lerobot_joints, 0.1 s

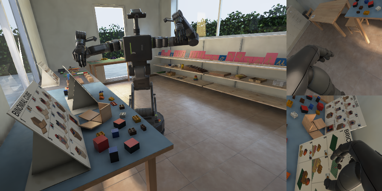R joints 77 57 -49 89 66 -81 19, 580 -361 1017, 0 0 -100, 100 9 0, 45, tips 15 17 124, 24 77 125, 6 77 125, -10 40 66, -21 39 60. L joints 87 76 -38 123 86 -102 42, 378 340 1128, 0 0 -100, -100 0 0, 96, tips 15 12 123, 21 -106 124, 4 -106 125, -13 -107 122, -28 -104 102. Torso joints 251. Base. Camera 1633 92 1146, -94 -4 -34, -2 100 -6
{"right_j1.pos": 77.4, "right_j2.pos": 56.6, "right_j3.pos": -49.0, "right_j4.pos": 88.9, "right_j5.pos": 66.0, "right_j6.pos": -81.0, "right_j7.pos": 19.4, "right_grip.pos": 47, "right_thumb_x.pos": 15.1, "right_thumb_y.pos": 16.7, "right_thumb_z.pos": 124.1, "right_index_x.pos": 23.5, "right_index_y.pos": 76.9, "right_index_z.pos": 124.9, "right_middle_x.pos": 6.1, "right_middle_y.pos": 77.4, "right_middle_z.pos": 124.9, "right_ring_x.pos": -9.8, "right_ring_y.pos": 40.0, "right_ring_z.pos": 65.8, "right_little_x.pos": -21.2, "right_little_y.pos": 39.2, "right_little_z.pos": 59.9, "left_j1.pos": 87.3, "left_j2.pos": 76.5, "left_j3.pos": -38.2, "left_j4.pos": 123.2, "left_j5.pos": 86.4, "left_j6.pos": -102.1, "left_j7.pos": 41.8, "left_grip.pos": 100, "left_thumb_x.pos": 15.0, "left_thumb_y.pos": 12.0, "left_thumb_z.pos": 123.1, "left_index_x.pos": 21.1, "left_index_y.pos": -105.7, "left_index_z.pos": 124.2, "left_middle_x.pos": 4.0, "left_middle_y.pos": -106.2, "left_middle_z.pos": 125.3, "left_ring_x.pos": -12.5, "left_ring_y.pos": -106.9, "left_ring_z.pos": 121.5, "left_little_x.pos": -28.1, "left_little_y.pos": -104.4, "left_little_z.pos": 102.2, "t1.pos": 251.1, "forward.pos": 0.0, "left.pos": 0.0, "turn_left.pos": 0.0}

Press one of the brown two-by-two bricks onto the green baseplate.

{"right_j1.pos": 77.3, "right_j2.pos": 56.9, "right_j3.pos": -49.0, "right_j4.pos": 89.2, "right_j5.pos": 66.1, "right_j6.pos": -81.0, "right_j7.pos": 19.5, "right_grip.pos": 48, "right_thumb_x.pos": 15.3, "right_thumb_y.pos": 16.4, "right_thumb_z.pos": 124.1, "right_index_x.pos": 23.5, "right_index_y.pos": 76.9, "right_index_z.pos": 124.9, "right_middle_x.pos": 6.1, "right_middle_y.pos": 77.6, "right_middle_z.pos": 125.0, "right_ring_x.pos": -9.2, "right_ring_y.pos": 40.0, "right_ring_z.pos": 65.8, "right_little_x.pos": -21.0, "right_little_y.pos": 39.3, "right_little_z.pos": 60.0, "left_j1.pos": 87.4, "left_j2.pos": 76.5, "left_j3.pos": -38.1, "left_j4.pos": 123.4, "left_j5.pos": 86.6, "left_j6.pos": -102.2, "left_j7.pos": 42.0, "left_grip.pos": 100, "left_thumb_x.pos": 15.0, "left_thumb_y.pos": 12.0, "left_thumb_z.pos": 123.1, "left_index_x.pos": 21.1, "left_index_y.pos": -105.7, "left_index_z.pos": 124.2, "left_middle_x.pos": 4.0, "left_middle_y.pos": -106.2, "left_middle_z.pos": 125.3, "left_ring_x.pos": -12.6, "left_ring_y.pos": -106.9, "left_ring_z.pos": 121.5, "left_little_x.pos": -28.2, "left_little_y.pos": -104.4, "left_little_z.pos": 102.2, "t1.pos": 251.2, "forward.pos": 40.2, "left.pos": 40.3, "turn_left.pos": 4.4}
